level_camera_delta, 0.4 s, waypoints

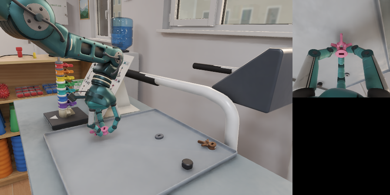R -130 320 618, 8 99 10, 51 -12 85, 26, tips 0 -22 153, 20 12 153, -16 9 152. Base. Camera 1231, 1 31 95, 100 -4 0

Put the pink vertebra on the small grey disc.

R495500505502536504485t500505498i493498497m504499499 B500500500
